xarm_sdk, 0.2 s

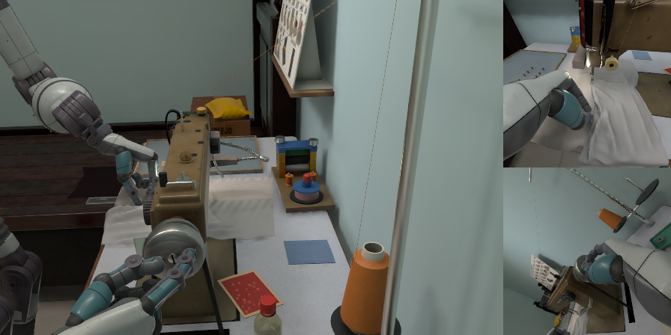R 575 -464 169, -1 100 7, 100 1 -1, 0, tips 44 96 117, 33 132 151, 7 50 81. L 460 6 19, 17 -46 -87, -87 -49 9, 0, tips 22 -46 153, 25 -67 154, 9 -54 91. Base. Camera 751 -984 547, -3 91 -41, 100 3 -2
right.set_servo_cartesian([574.7, -464.4, 169.0, -6.8, -86.2, -82.4])
right.set_gripper_position(0)
right.move_thumb(43.9, 95.5, 116.9)
right.move_index(33.2, 131.6, 151.3)
right.move_middle(7.1, 50.1, 80.6)
left.set_servo_cartesian([459.9, 5.9, 18.7, 174.3, -29.1, -57.6])
left.set_gripper_position(0)
left.move_thumb(22.4, -46.1, 153.0)
left.move_index(24.8, -67.5, 153.9)
left.move_middle(8.7, -54.1, 91.0)
base.move(0.0, 0.0, 0.0)

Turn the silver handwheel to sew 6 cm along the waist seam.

right.set_servo_cartesian([535.6, -451.0, 183.8, 2.5, -86.9, -87.5])
right.set_gripper_position(4)
right.move_thumb(43.9, 95.5, 116.8)
right.move_index(35.2, 122.6, 154.3)
right.move_middle(7.1, 50.2, 80.6)
left.set_servo_cartesian([459.3, 8.3, 14.7, 174.1, -29.1, -57.4])
left.move_thumb(21.4, -45.8, 152.9)
left.move_index(24.1, -70.0, 154.6)
left.move_middle(8.7, -54.1, 91.1)
base.move(0.2, 0.1, 0.0)
